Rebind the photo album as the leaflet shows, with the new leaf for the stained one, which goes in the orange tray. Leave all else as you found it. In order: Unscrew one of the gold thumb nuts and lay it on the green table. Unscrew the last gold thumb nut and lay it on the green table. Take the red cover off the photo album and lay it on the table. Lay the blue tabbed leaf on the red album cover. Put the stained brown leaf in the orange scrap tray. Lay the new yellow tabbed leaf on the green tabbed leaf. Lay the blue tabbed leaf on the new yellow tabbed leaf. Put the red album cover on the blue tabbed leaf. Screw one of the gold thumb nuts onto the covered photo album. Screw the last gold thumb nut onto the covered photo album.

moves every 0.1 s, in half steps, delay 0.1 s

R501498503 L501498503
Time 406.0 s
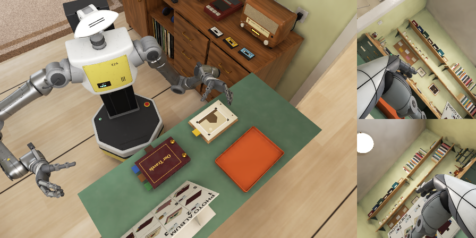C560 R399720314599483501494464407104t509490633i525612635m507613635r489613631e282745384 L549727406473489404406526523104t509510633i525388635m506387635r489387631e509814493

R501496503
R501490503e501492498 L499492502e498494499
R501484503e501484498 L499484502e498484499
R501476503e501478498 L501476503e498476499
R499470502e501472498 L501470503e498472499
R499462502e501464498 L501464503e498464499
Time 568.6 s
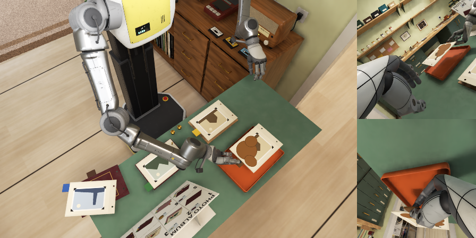C560 R573752337598492483512597521000t518544632i519558633m507549568r489547560e442708366 L601731445512593464471538588036t514476634i526424635m507423635r489456571e587665567

R505522503485502533500t507539475i507465478e549428456
R500528500485500536500t507534481i506470484e553446476
R500530500488498538500t504521491i503482492
R498526499496498538500t501504499i501497499
R496520499501498537500t500501500i501500500
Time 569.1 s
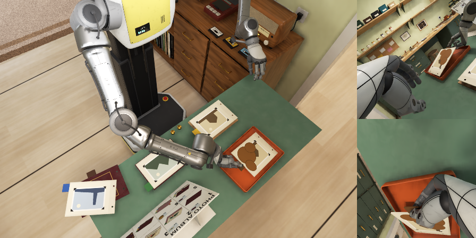C560 R576760336597518481483598506000t518544632i518558633m507549568r489547560e455693357 L601731445512593464471538588036t514476634i526424635m507423635r489456571e587665567

R496512499504498539500t500501499i501500499
R497508501507500539500
R500506500509502540500t500500499i500499499
R500504500509500540500t500497500i500502500
R502502501508500537500t498489501i499508501m500500502r500498504
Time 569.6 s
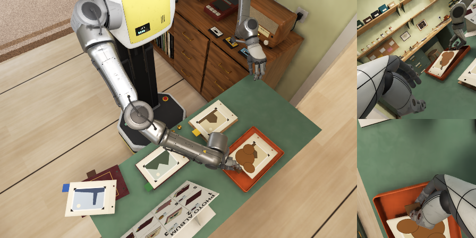C560 R575766335584551483450586509000t517543632i519561634m507549568r489547560e470685360 L601731444512593464471538588036t514476634i526424635m507423635r489456571e587665567

R501500503507500532500t498489501i498508500r500498505
R498498503504500522500t498491501i497512501m500498507r500498507
R497498505503500514500t499496501i498510501m499498508r500499506
Ri499508501m499499507r500499505
R495498504i500503500m499500505
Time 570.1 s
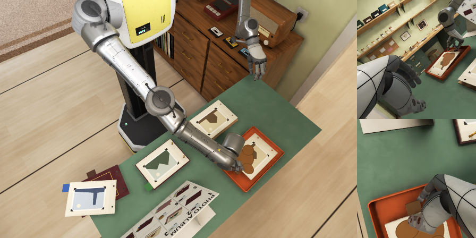C560 R575768335569571487430570513015t515530634i516575635m507547575r489544568e488680372 L601731445512593464471538588036t514476634i526424635m507423635r489456571e587664567

Rr500500502
Rm500500502
Ri499502501
hold
Ri499502501
Ri499502501
R494498505
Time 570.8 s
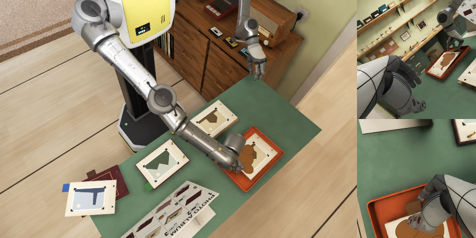C560 R575768335568572487430570513015t515530634i516575635m507546579r489544571e489680372 L601731445512593464471538588036t514476634i526424635m507423635r489456571e587664567

R490498508
R483498515
R478496519
R476494520
R478490519502500501500
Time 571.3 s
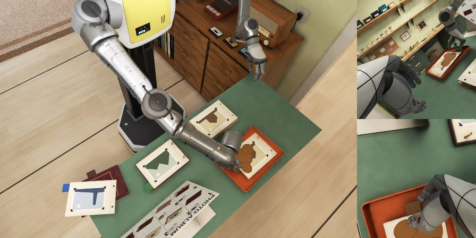C560 R572768338568572487430570513015t515530634i516575636m507547579r489544571e483680367 L601731445512593464471538588036t514476634i526424635m507423635r489456571e587665567

R484478513i500501500
R490462508
R485454511501494498500i500498499
R472456520501488496500i500497499
R451468532502480494500i500497499
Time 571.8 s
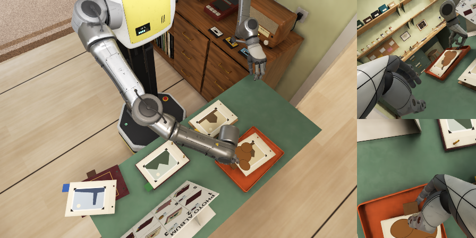C560 R569762341568572487429570513016t515530634i516577636m507547580r489544571e475677359 L601731445512593464471538588036t514476634i526424635m507423635r489456571e587664567

R433484544503470492500t500509498i501490498m500500499r500500498
R423496552504464491500t502519495i503481495m500500497r500500497
R421500555504462491500t500499501i500501501m500500501r500500501
R422502558504462491500t499493502i499507502
R420502559504462491500i498508503r500500502
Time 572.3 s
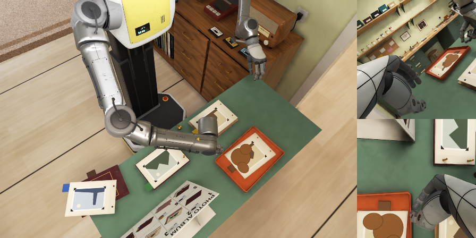C560 R552757354574566508434575495000t517541632i518562633m507547578r489544570e452676347 L601731444512593464471538588036t514476634i526424635m507423635r489456571e587665567

R420502559504462491500
R422502558504462491500
R423504556504462491500i500499500
R427506554503464492500
R444512546503472492500
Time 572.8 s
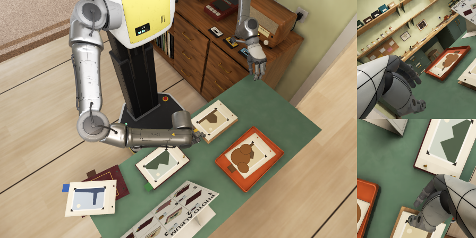C560 R531757371572559535446580475011t515532634i516571636m507547580r489544572e430677343 L601731445512593464471538588036t514476634i526424635m507423635r489456571e587665567

R465520537502480494500
R481520524502488497500
R495516511501494498500
R499510504
hold
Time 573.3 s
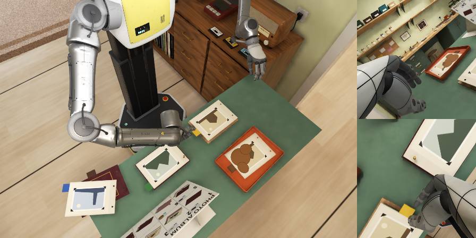C560 R522762380568556547454583468011t515531634i516570636m507547580r489544572e424680344 L601731445512593464471538588036t514476634i526424635m507423635r489456571e587665567

hold
R499506502
R502516501
R508526503
R514530505
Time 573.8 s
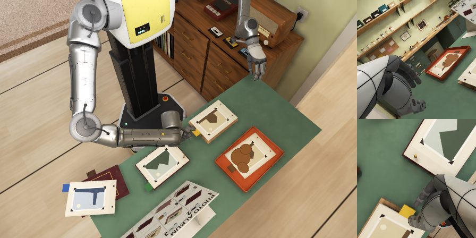C560 R523764380568556548454583468011t515531634i516570636m507547580r489544572e424682345 L601731445512593464471538588036t514476634i526424635m507423635r489456571e587665567

R519520511
R520506516501502498500t500501500i500498500
R519498515505502493500t500503499i500495499
R512494511509500487500t501511498i502488497m500500498r500500498
R504492505514500480500t500502500i500497500m500501500r500499500
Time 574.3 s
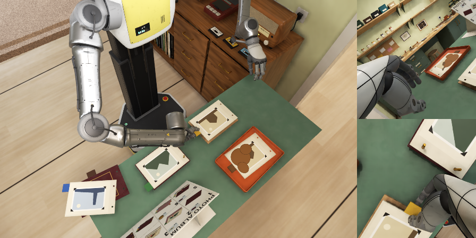C560 R528768383569554548456584470009t516532634i517568636m507547580r489544572e429686347 L601731445512593464471538588036t514476634i526424635m507423635r489456571e587665567

R497490501518500474500t500502499i500497499
R496486499519500472500t501515495i502485494m500500498r500500498
R496486499518500471500t502522492i504477491m500500496r500500497
R496488499514500476500t503528487i506473486r500500497
R496492499510502485500t503531483i506470482m500500497r500500497
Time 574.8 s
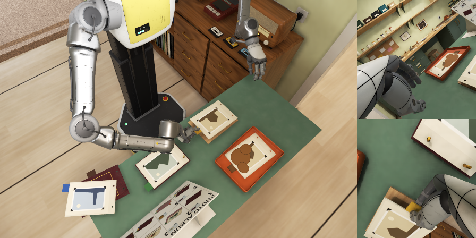C560 R530765384577532555473595482000t517542632i518558633m507547578r489543570e417693351 L601731444512593464471538588036t514476634i526424635m507423635r489456571e587665567

R498496499506502492500t503529485i506473484m500500497r500500497
R497498501t502525488i505476487m500500497r500500497
Rt502520491i504480490m500500497r500501497
Rt502524489i505477488m500500497r500501497
Rt505538478i508465477m500500497
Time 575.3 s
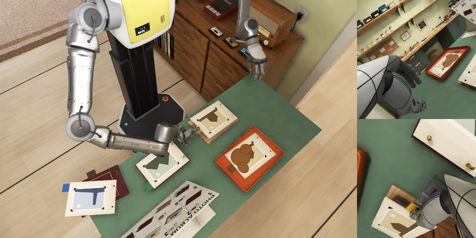C560 R529764384580521556482598488000t517543632i518557633m507548573r489543564e413697354 L601731444512593464471538588036t514476634i526424635m507423635r489456571e587665567

Rt506541475i509462473m500500497r500501498
R499492502502500494500t506542474i509460472m500501497
R499486502507500490500t506541474r500501498
R497478501510500485500t506541474i510459471r500501499
R497468501515500479500t506541474r499502499
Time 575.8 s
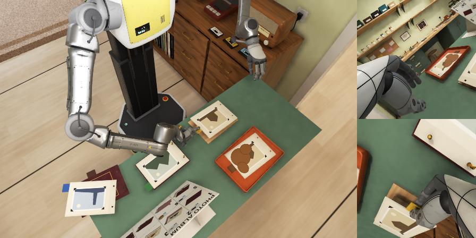C560 R530762384581517556486599491000t518544632i518557633m507549568r489545561e412698355 L601731444512593464471538588036t514476634i526424635m507423635r489456571e587665567

R496462499516500477500t506541474
R496460499516500477500t506541474
R496466499514502480500t506541474
R496476499507502486500t506541474
R496486499t506541474
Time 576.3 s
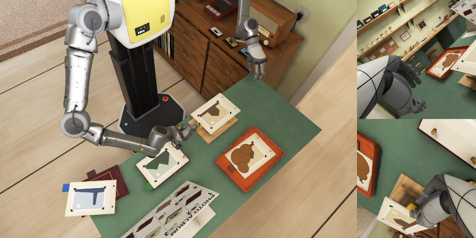C560 R529752384582495557504600503000t518544632i518557633m507549568r488547560e404705363 L601731445512593464471538588036t514476634i526424635m507423635r489456571e587665567

R498494499502500497500t506541474
Rt506541474
Rt506541474
Rt506541474
Rt506541474
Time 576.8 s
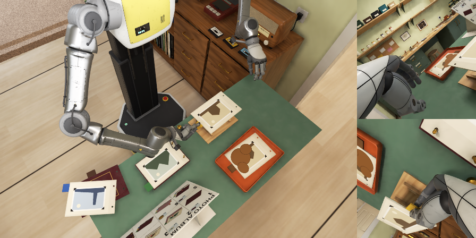C560 R529750383582491557507600505000t518544632i518557633m507549568r488547560e403706364 L601731444512593464471538588036t514476634i526424635m507423635r489456571e587665567

R498500503t506541474
Rt506541474
Rt506541474
Rt506541474
Rt506541474
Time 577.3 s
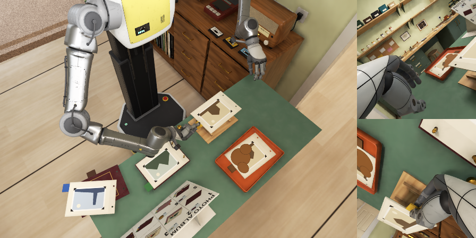C560 R529751384582491557507600505000t518544632i518557633m507549568r488547560e403707364 L601731445512593464471538588036t514476634i526424635m507423635r489456571e587665567

Rt506541474
Rt506541474 B500497500
Rt506541474 B500487500
Rt506541474 B500473500
Rt506541474 B500460500
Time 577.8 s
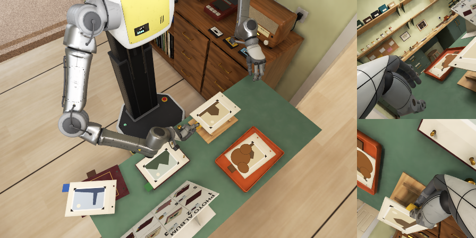C560 R527750382582492557507600505000t518544632i518557633m507549568r488547560e401707363 L599731443512593464471538588036t514476634i526424635m507423635r489456571e585665565

Rt505541474 B500449500
Rt505541474 B500442500
Rt505541474 B500441500
Rt505541474 B500443500
Rt505541474 B500447500
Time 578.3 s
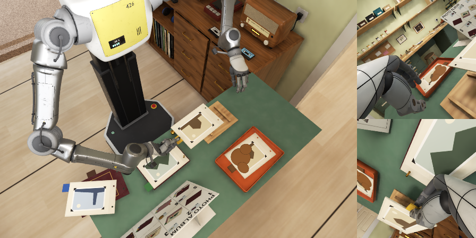C560 R503751362582491557507600505000t518544632i518557633m507549568r488547560e379707346 L575730423512593464471538588036t514476634i526424635m507423635r489456571e564664548

Rt505541474 B500456500
Rt505541474 B500467500
R502498504t505541474 B500482500
Rt505541474
Rt505541474
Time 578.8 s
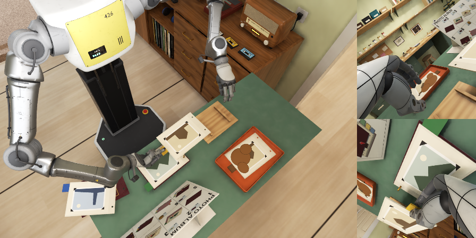C560 R488751351582491557507600505000t518544632i518557633m507549568r488547560e363706332 L560730412513593465471537588036t514476634i526424635m507423635r489456571e548665535

Rt505541474
Rt505541474
Rt505541474
Rt505541474i510459470
Rt505541474
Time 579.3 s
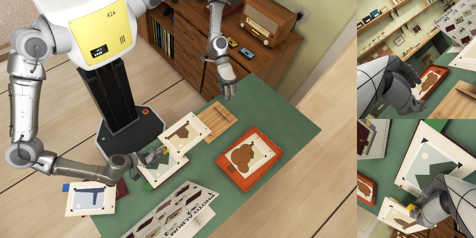C560 R489751352582491557507600505000t518544632i518557633m507549568r488547560e363707333 L561731413512593464471538588036t514476634i526424635m507423635r489456571e548665535

Rt505541474
Rt505541474
Rt505541474
R493498495t505541474
R483498486500500500500t505541474
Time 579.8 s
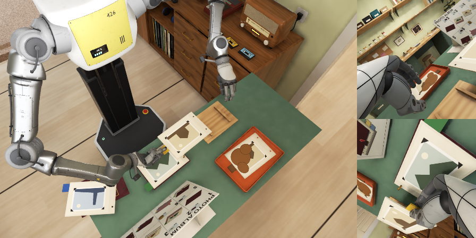C560 R490751352582491557507600505000t518544632i518557633m507549568r488547560e363707332 L562731413512593464471538588036t514476634i526424635m507423635r489456571e548665535

R468496473501500503500t505541474
R448494455499502504500t505541474
R435494439499502504500t505541474
R427494430499502504500t505541474 L494498498
R429496434501502503500t505541474 L491498489500504500500
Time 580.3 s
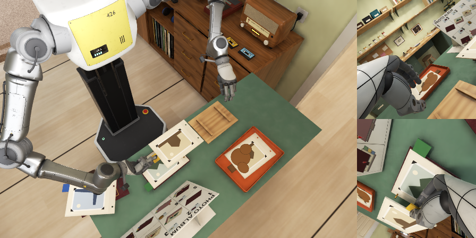C560 R477750340583495556503600504000t518544632i518557633m507549568r488547560e355702331 L562731413512593464471538588036t514476634i526424635m507423635r489456571e548665535

R434500440502500501500t505541474 L482500473500512500500
R448502452t505541474 L470504455503518499500
R467504467500500500500t505541474 L458506435503526499500
R481502482t505541474 L452506421502530501500
Rt505541474 L448506416502534501500
